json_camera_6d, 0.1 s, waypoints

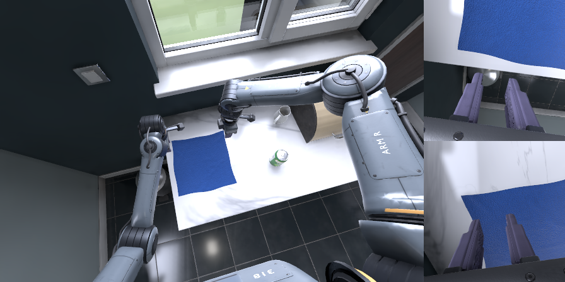R 71 -43 805, 0 36 93, 20 91 -35, 32. L -204 23 780, 0 36 93, 21 91 -35, 32. Base. Head -14 69. Camera 979, 0 -36 -93
{"right": {"position": [0.071, -0.043, 0.805], "rotation": [0.979, -0.191, 0.074, 0.204, 0.912, -0.354], "gripper": 0.032}, "left": {"position": [-0.204, 0.023, 0.780], "rotation": [0.978, -0.193, 0.076, 0.208, 0.912, -0.353], "gripper": 0.032}, "base": [0.000, 0.000, 0.000], "head": [-0.252, 1.200]}

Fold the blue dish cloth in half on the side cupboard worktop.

{"right": {"position": [0.071, -0.043, 0.805], "rotation": [0.981, -0.181, 0.071, 0.194, 0.914, -0.355], "gripper": 0.032}, "left": {"position": [-0.203, 0.023, 0.780], "rotation": [0.981, -0.182, 0.072, 0.196, 0.915, -0.352], "gripper": 0.032}, "base": [0.058, -0.018, 0.000], "head": [-0.252, 1.200]}
